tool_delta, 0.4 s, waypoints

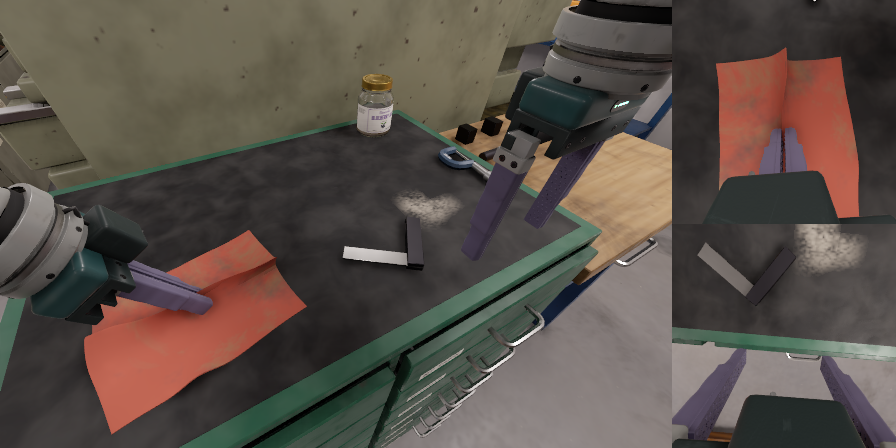R 167 198 199, 0 100 0, 88 0 47, 80. L -150 275 168, 34 90 28, 64 0 -77, 2. Head -28 44. Camera 1191, 0 69 72, 100 0 0

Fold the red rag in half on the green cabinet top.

R500500500 L508500483500500500498 E500500
